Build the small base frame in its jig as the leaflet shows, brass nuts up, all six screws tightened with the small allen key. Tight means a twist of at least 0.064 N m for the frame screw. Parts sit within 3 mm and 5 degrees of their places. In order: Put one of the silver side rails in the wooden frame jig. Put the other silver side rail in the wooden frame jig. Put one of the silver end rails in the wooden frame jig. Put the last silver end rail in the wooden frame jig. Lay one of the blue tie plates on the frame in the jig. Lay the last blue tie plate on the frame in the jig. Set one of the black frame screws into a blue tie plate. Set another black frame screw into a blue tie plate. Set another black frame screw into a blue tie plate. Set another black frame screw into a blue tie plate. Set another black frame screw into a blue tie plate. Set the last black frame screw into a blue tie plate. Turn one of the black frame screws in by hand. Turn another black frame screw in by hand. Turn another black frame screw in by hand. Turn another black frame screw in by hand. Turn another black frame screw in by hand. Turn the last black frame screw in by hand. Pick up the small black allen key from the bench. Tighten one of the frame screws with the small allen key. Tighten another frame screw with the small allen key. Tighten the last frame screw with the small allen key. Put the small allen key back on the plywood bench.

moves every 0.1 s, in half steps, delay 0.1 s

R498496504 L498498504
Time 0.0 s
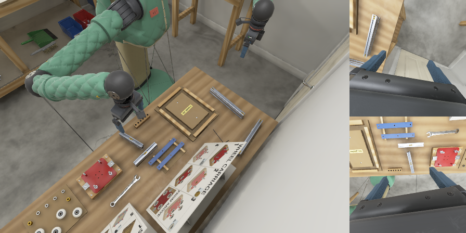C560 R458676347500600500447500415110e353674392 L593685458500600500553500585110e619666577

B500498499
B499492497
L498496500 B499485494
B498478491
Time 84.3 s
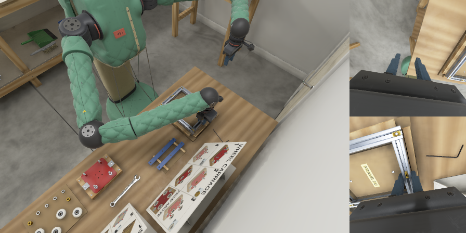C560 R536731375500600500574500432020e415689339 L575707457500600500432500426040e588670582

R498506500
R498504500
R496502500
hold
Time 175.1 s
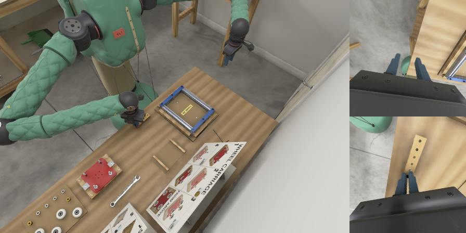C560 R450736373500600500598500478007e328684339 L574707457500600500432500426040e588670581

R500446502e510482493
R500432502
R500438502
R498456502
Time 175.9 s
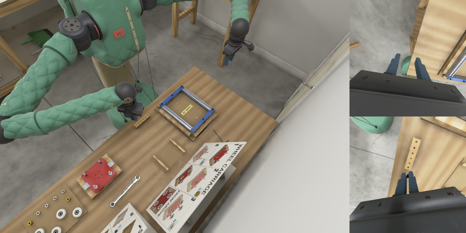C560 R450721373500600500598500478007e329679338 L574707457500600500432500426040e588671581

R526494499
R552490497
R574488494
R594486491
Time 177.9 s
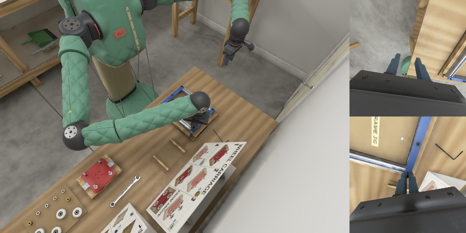C560 R524722363500600500598500478007e402684335 L574707457500600500432500426040e588670582

R498498500
hold
hold
hold
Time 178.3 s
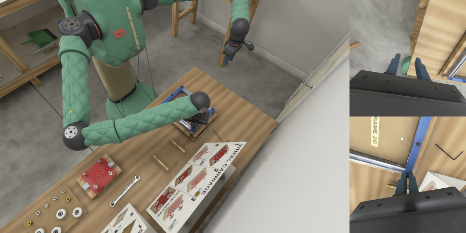C560 R524722363500600500598500478007e402684335 L575707457499600500432500426040e588670582

hold
R496498500
R494498498
hold
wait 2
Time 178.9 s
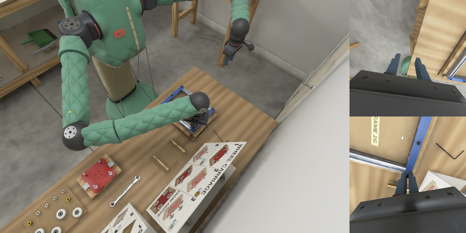C560 R524722363500600500598500478007e402684335 L575707457499600500432500426040e588670582

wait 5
R498502498
R498506498
R498510498
R498510500
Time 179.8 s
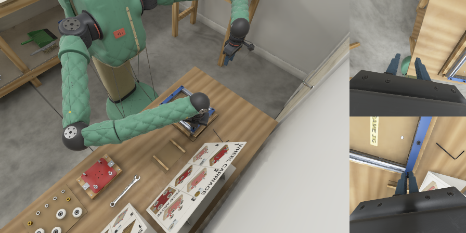C560 R524724363500600500598500478007e402685335 L575707457499600500432500426040e588670582

R496510500
R496508500
R496506500
R498504500
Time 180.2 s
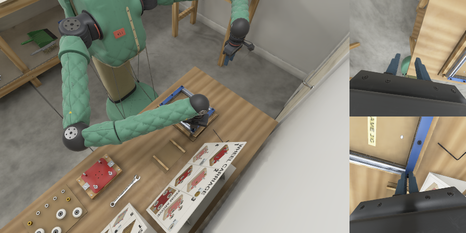C560 R524726363500600500598500478007e401686335 L575707457499600500432500426040e588670582

R498502500
R498502500
hold
hold
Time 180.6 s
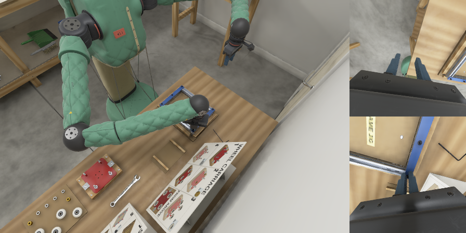C560 R524727363500600500598500478007e401687335 L575707457499600500432500426040e588670582

hold
R496498500500500500515 L488500495500496498476
R496498500500500500509 L473502489500488498500
R496494498 L451508481500478500500
R498490500 L432512470500470500500
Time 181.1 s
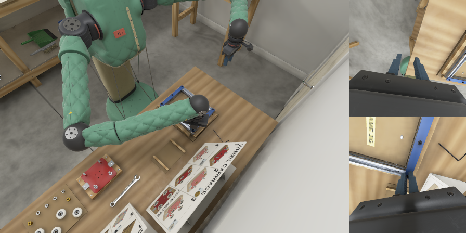C560 R524727363500600500598500478015e401687335 L572707457500600500435500424023e588670580

R500482502500498500500 L416516462500462500500
R504476508500492500500 L404520457500456500500
R517474521500478500500e532490506 L402520457500456500500e506510424
R530476538500462500500e551486511 L399520455500454500500e505508416
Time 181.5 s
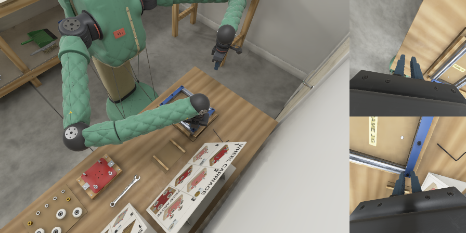C560 R524724363500600500598500480016e402686335 L556711449500600500458500409016e589672570

R547480556500446500500 L399520455498454500500e503510414
R560484569500432500500 L397522455500454500500
R566494575500424500500 L400520457500454500500
R566500577500422498500 L400520457500454500500
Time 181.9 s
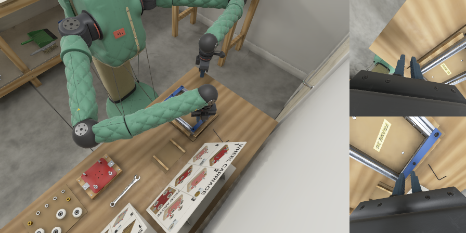C560 R534721373500600500599500517016e414682338 L536716440500600500489500401016e590673553

R560504571500430498500 L406520461498456502500
R551504563500438498500 L414520465498462502500
R536506544500456498500 L436516473500472500500
R524508529500470500500e535504518 L455514482500480500500
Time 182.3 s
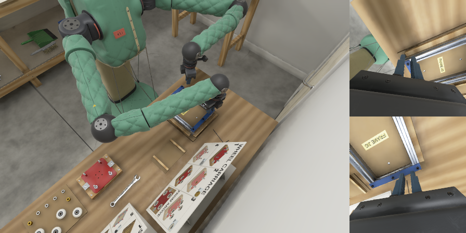C560 R547722388500600500577500563016e430683344 L516721432500600500520500402016e588677534

R509508512500486500500 L477508491500490500500
R500504506 L492506496500496500500
R498502502
L498500502
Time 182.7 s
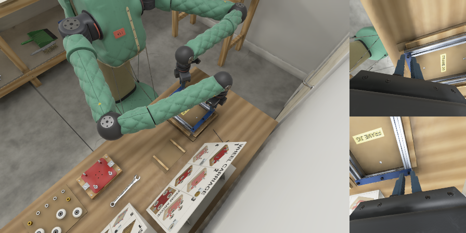C560 R550724391500600500568500574016e434683346 L511724429500600500530500404016e587678528

L498500502
hold
hold
L498496500
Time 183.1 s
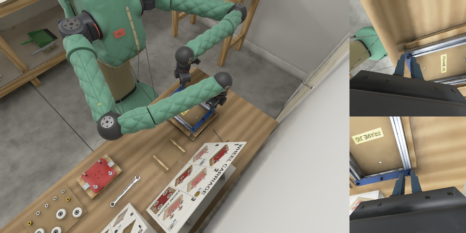C560 R551724391500600500568500573016e434683346 L511724429500600500530500405016e587679528

hold
hold
R498498502 L496498500
L496498498
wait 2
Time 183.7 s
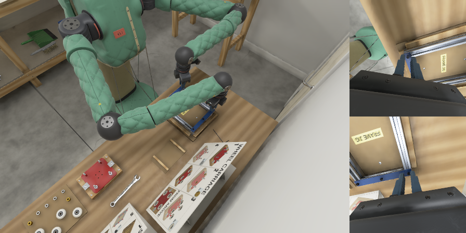C560 R551724392500600500568500573016e434683346 L510724429500600500530500404016e587679528

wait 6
R500500502500504500500 L498500502500494500500
R502504504500506500500 L498504502500488500500
R500508504 L500508502500490500500
R498508502 L498508502
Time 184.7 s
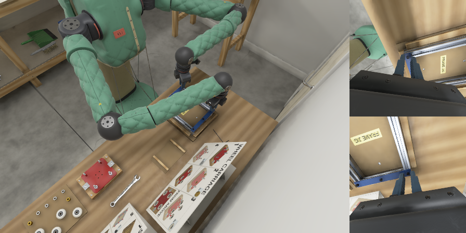C560 R551725392500600500570500572016e434683346 L511725429500600500534500406016e587679528

R498506500 L498506500e500504500
R498502500 L498504500
R498500500
hold
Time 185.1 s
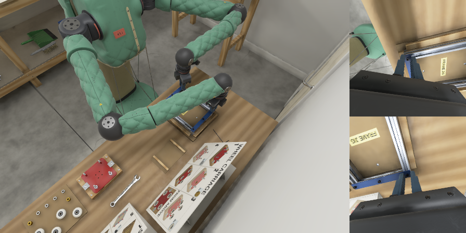C560 R551727392500600500570500572016e434684346 L511727429500600500535500406016e587679528

R498498500500500500490 L496496500500500500491
hold
L498498500
hold
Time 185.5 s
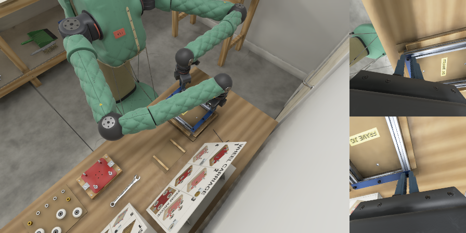C560 R551727392500600500570500572007e434684346 L511727429500600500535500406008e587679528

hold
L498498502500500500497
hold
hold
R498496502500540500500 L498498500500546498500
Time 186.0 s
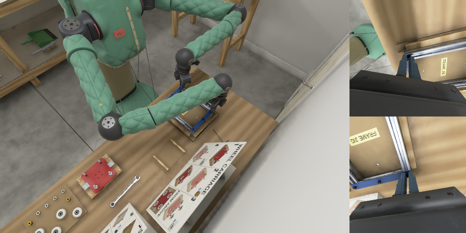C560 R551727392500600500570500572007e434685346 L511727429499600500535500406007e587679528

R498496502500580500500 L498498500500592498500
R498496502500596500500e504510504 L498498500500612500500
R498496500500598500500 L498498502500614500500
R498496502500598500500 L498498502500614500500e500500500
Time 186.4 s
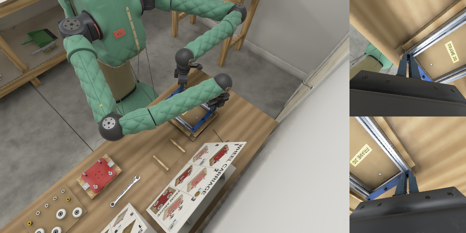C560 R551727392500600500594500534007e434686346 L511727429500600500484500401007e587679528

R498498502500596500500 L498498502500614500500
R498496500500596500500 L498498502500614500500
R498496500500596500500 L498498502500612500500e500500500
R498498500500596500500 L498498502500614500500
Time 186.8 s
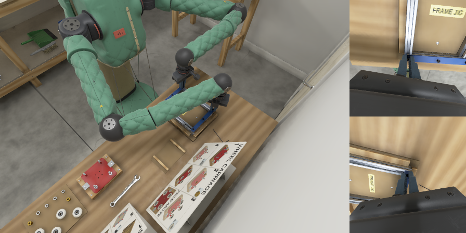C560 R551727392500600500593500465007e434688347 L511727429500600500416500446007e587678528

R498498500500596500500 L498498502500612500500
R498496500500598500500e508514506 L498498502500614500500e498500498
R498496500500596500500 L498498502500612500500
R498498500500594500500 L498498502500612500500
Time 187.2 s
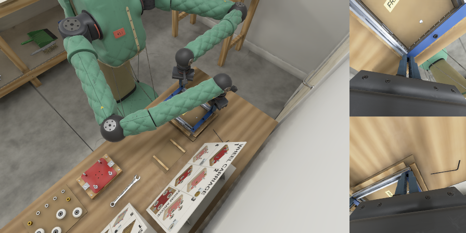C560 R551727392500600500547500412007e434691347 L511727429500600500403500526007e587677529

R498498500500598500500 L498498502500614500500
R498496500500598500500e508516508 L498498502500614500500e500498498
R500496500500596500500 L498498502500614500500
R500496500500594500500 L498498502502612498500
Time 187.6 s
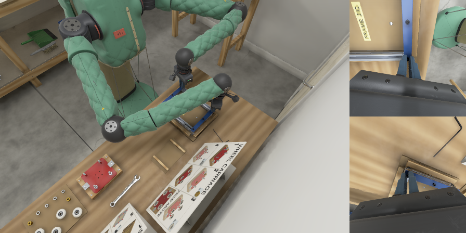C560 R551727392500600500479500402007e435694348 L511727429500600499453500589007e587676529

R498498500500596500500e506510506 L498498502502612498500
R498498500498596500500e504478498 L498498502500612500500
R498496500498596500500 L498498502500614500500
R498496500500596500500e506502504 L498498502502614500500e500500498
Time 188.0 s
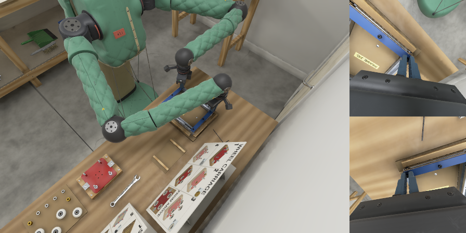C560 R551727392500600500421500439007e435693348 L511727429500600499533501594007e587676529

R498496500500598498500 L498498502502614500500
R498496500500598500500 L498498502500614500500
R498496500500596500500e508516508 L498498502500614498500
R498498500500596500500 L498498502500614498500
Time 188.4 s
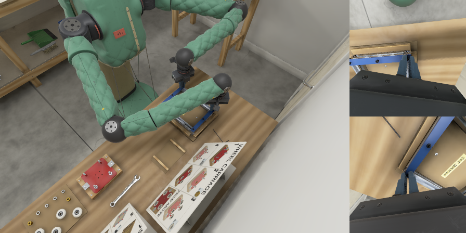C560 R551727392500600500400500505007e435695348 L511727429499600499592501539007e587675529

R498498500498590500500 L498498502502606498500e500498496
R498498500498558500500 L498498502502568500500
R498496500500522500509 L498498502502524500509
hold
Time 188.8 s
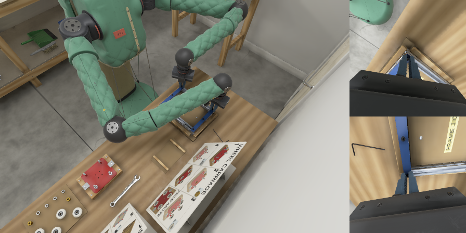C560 R551727392500600500420500560007e435697349 L511727429500600500596500471007e587674529

hold
hold
R498498502500492500500 L498498500500492500500
R498498502500454500500 L498498500500456500500
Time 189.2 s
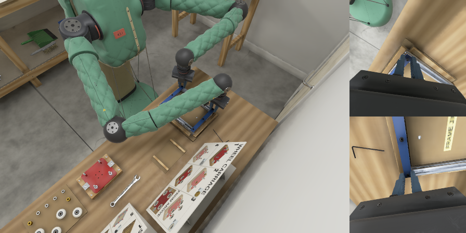C560 R551727392500600500421500562016e435698349 L511727429500600500595500469016e587674529

R498496502500414500500 L498496500500414500500
R498496500500394498500e502484498 L496496500500394498500
R496498500500390498500 L496498500500390498500
R496496500500390500500 L496498500500390500500e500508500
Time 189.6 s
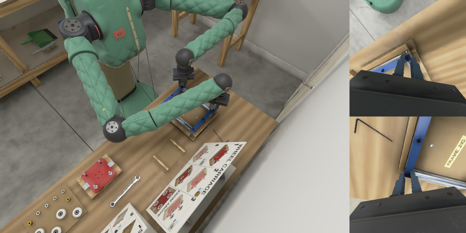C560 R551727392500600500401500514016e435695348 L511727429500600500598500520016e587675528

R498498500500388500500 L498498500500388500500
R500496500500388500500 L498496500500388500500
R498498500500392500500e506488500 L498498500500392500500e500508500
R498496500500388500500 L498498500498388500500
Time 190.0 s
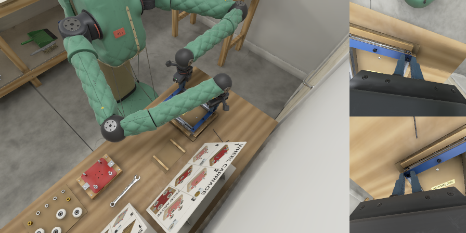C560 R551727392500600500421500439016e435692348 L511727429500600500554500584016e587676528

R496496500500388500500 L498498502500388500500
R498496502500388500500e506488502 L496496502500388500500
R498496502500390500500 L498496500500390500500
R498498500500390500500 L498498500500390500500e500506500
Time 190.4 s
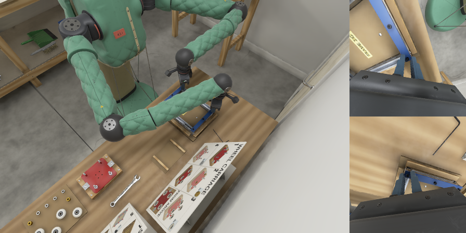C560 R551727392500600500490500401016e434688347 L511727429500600500476500597016e587676528

R496498500500388500500 L498498500500388500500
R498496500500390500500 L498498500500390500500
R498496502500390498500e506490502 L496498500500390500500
R498496502500390498500 L498498502500390500500
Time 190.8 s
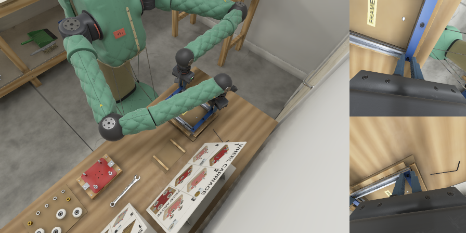C560 R551727392500600500564500424016e434686346 L511727429500600500413500550016e587677529

R498496500500390500500 L498496502500390498500e500502498
R498498502500390500500 L498496500500390498500
R498496502500388500500 L498496500500388500500
R496496500500390500500e508492504 L498498500500390500500
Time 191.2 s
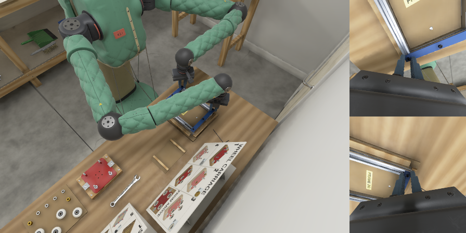C560 R551727392500600500600500493016e434684346 L511727429500600500404500472016e587677528

R498496500500388500500 L498498500500388500500
R498496500500390498500 L496496500500390500500
R498498502500392498500 L498498502500392500500e498510498
R498498500500388500500 L498498500500388500500
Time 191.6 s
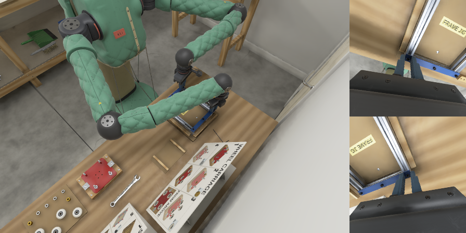C560 R551727392500600500574500567016e434682346 L511727429500600500453500412016e587679528

R498496500500398500500e508494504 L498498500500398500500
R498498502500434500500 L498498500500434500500
L498498500500476500500
hold
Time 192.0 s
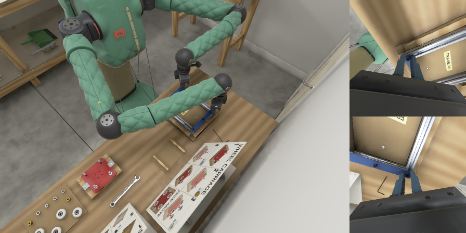C560 R551727392500600500515500599016e434680345 L511727429500600500519500402016e587680529

hold
R498496500500500500490 L496496502500500500490
hold
hold
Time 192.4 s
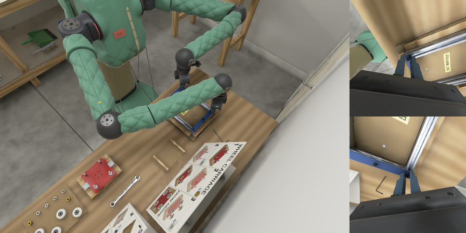C560 R551727392500600500514500599008e434680346 L511727429500600500521500402008e587680529

L498498500
hold
R498498500500500498497
hold
R498498500500500500500
hold
